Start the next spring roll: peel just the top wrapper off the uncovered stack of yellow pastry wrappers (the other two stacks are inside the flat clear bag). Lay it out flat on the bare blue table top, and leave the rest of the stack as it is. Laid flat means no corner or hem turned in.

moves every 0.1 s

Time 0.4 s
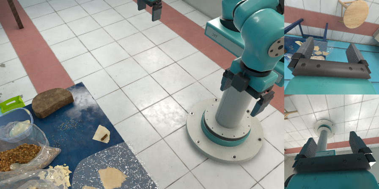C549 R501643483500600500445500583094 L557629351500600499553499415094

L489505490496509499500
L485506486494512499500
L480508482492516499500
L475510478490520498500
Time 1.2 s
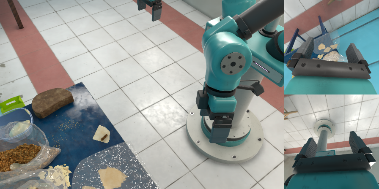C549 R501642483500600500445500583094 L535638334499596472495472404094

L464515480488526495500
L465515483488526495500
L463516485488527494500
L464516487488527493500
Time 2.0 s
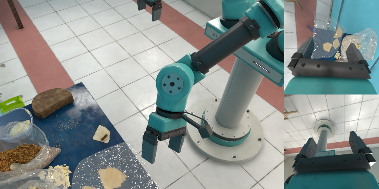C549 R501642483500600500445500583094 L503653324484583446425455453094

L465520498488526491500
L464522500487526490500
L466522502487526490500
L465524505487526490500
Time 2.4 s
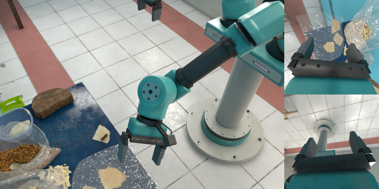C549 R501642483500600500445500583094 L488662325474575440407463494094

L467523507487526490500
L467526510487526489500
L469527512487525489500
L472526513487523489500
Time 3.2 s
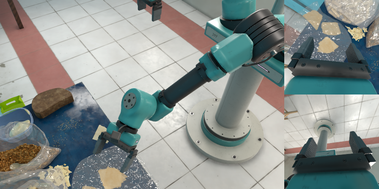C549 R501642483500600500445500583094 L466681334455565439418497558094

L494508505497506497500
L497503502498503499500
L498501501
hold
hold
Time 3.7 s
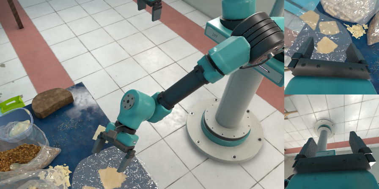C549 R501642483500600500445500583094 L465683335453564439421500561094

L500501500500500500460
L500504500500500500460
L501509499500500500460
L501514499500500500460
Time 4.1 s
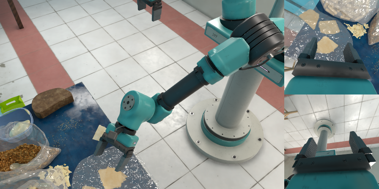C549 R501642483500600500445500583094 L465685335453564439421500561073

L501518498500500500460
L501520498500500500460
L502520499
L501517499
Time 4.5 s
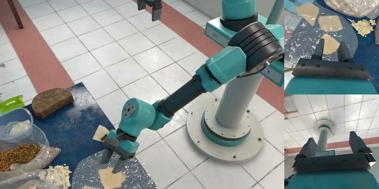C549 R501643483500600500445500583094 L466693335454564439421500561037

L500513499
L500509500
L500505500
hold
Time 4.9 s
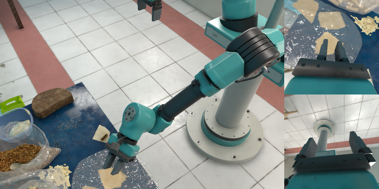C549 R501642483500600500445500583094 L466697334454564439421500561024

hold
hold
L500503500
L500505500
L500505500
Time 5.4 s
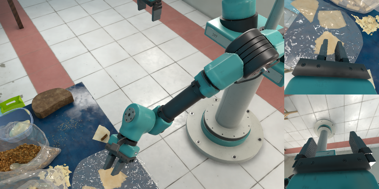C549 R501643483500600500445500583094 L466699334454564439421500561024

L500503500
L500502500
L500501500
L500501500
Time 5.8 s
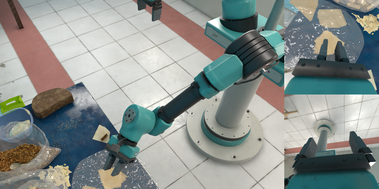C549 R501642483500600500445500583094 L466700334453564439421500561024

hold
hold
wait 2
L500501500
hold
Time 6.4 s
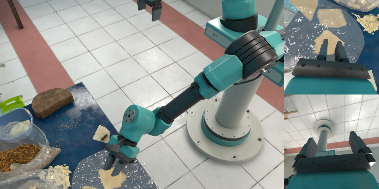C549 R501643483500600500445500583094 L466700334453564439421500561024

hold
hold
L500500500500500500490
L500500500500500500490
L500500500500500500490
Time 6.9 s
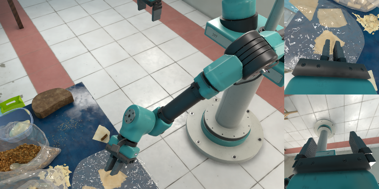C549 R501642483500600500445500583094 L466700334453564439421500561011

L500500500500500500493
L500500500500500500494
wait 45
L500499500
L500498500
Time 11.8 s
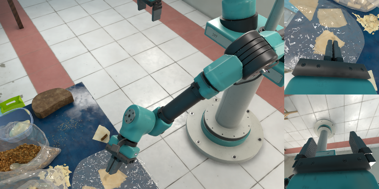C549 R501643483500600500445500583094 L466700334453564439421500561003

L500496500
L500496500
hold
hold
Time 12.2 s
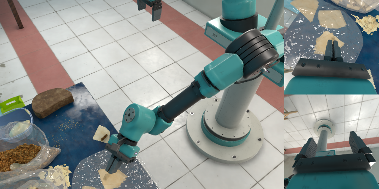C549 R501642483500600500445500583094 L466698334453564439421500561003

L500500500
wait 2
L499498501
L498497502
L497497503
L497497503
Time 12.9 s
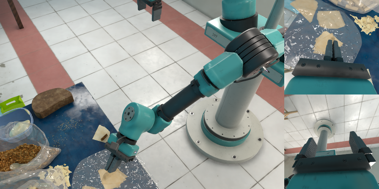C549 R501642483500600500445500583094 L465697335453564439421500561003

hold
L500499500
hold
hold
L501503499
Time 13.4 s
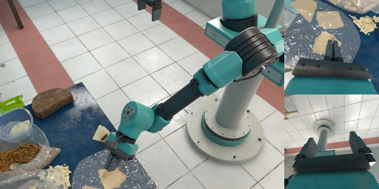C549 R501643483500600500445500583094 L465697336453564439421500561003

L501506498
L501507498
L500505499
L500503500
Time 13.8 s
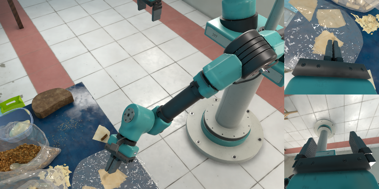C549 R501642483500600500445500583094 L465699335454564439421500561003

L500503500500500500514
hold
hold
hold
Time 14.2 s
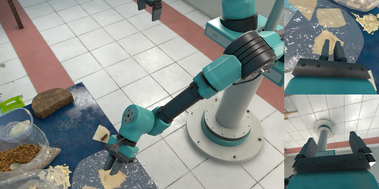C549 R501642483500600500445500583094 L465700335454564439421500561017

hold
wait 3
L500500500500500500508
hold
hold
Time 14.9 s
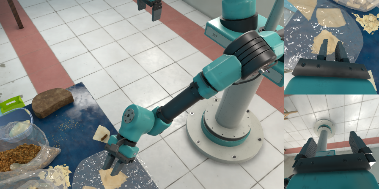C549 R501642483500600500445500583094 L465700335454564439421500561025

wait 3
L500498500
L500495500500500500520
L502493498
L503492497500500500540
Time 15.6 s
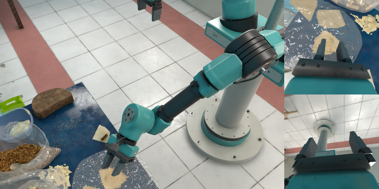C549 R501643483500600500445500583094 L466698335453564439421500561038

L505492495500500500538
L505493496
L504495497
L501498499
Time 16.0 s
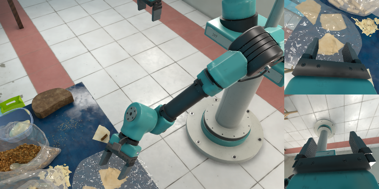C549 R501642483500600500445500583094 L467695333453564439421500561074

hold
hold
L502502497501497501489
L505504494502495502477
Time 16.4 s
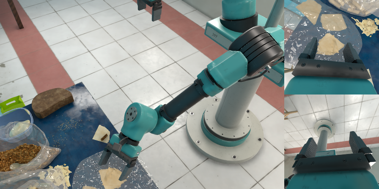C549 R501642483500600500445500583094 L468696332454564439420499559072

L507505492502494503500
L507504492502493503479
L506505493502493503500
L506504494501494503500
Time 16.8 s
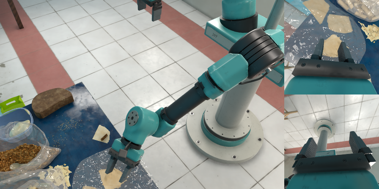C549 R501642483500600500445500583094 L471698329457564436414494551043

L504503496
L501500499500499500500
hold
hold
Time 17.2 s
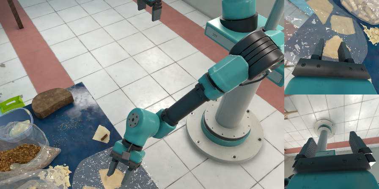C549 R501642483500600500445500583094 L472698328459564435413493548043

L500500500500500500478
hold
hold
hold
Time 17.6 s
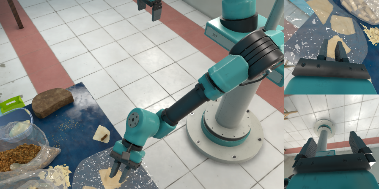C549 R501642483500600500445500583094 L472698328459564435413493548021

hold
L500502500
L500504500
L500505500
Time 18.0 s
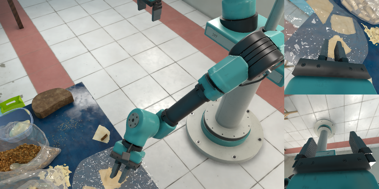C549 R501643483500600500445500583094 L472699328459564435413493548021

L500504500
L500503500
hold
hold
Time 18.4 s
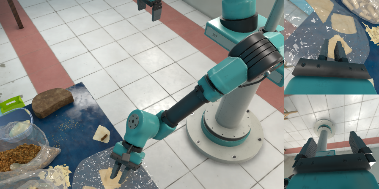C549 R501642483500600500445500583094 L472700328459564435413493548021

L499500501500500499504
L498500501500500499508
L497500501499500499500
L498500501499500499500
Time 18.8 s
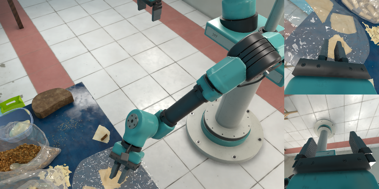C549 R501642483500600500445500583094 L471700328460564435413494548020

hold
hold
hold
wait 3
L500498500
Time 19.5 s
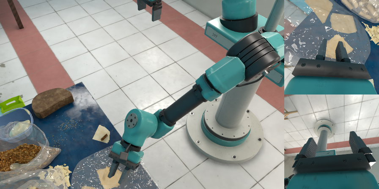C549 R501642483500600500445500583094 L471700329460564435413495548029

L499496500500499500506
L499497500501494501500
L498499500501489502511
L497499499501487503500
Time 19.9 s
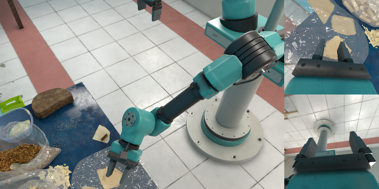C549 R501642483500600500445500583094 L470699328465564432409493541040

L497499499501487503500
L498500500501492502500
L500500500500497500500
hold
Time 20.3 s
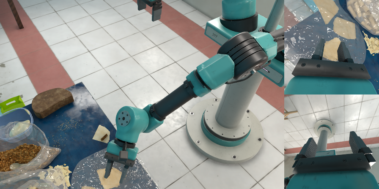C549 R501642483500600500445500583094 L470699328472564429405490529040

hold
L500500500500500500488
hold
hold
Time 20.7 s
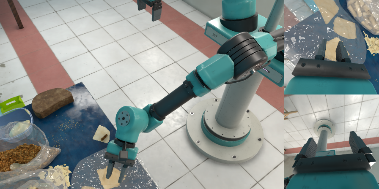C549 R501643483500600500445500583094 L470699328472564429405490529028

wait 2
L500501500
L500503501
L500504500
L500503500
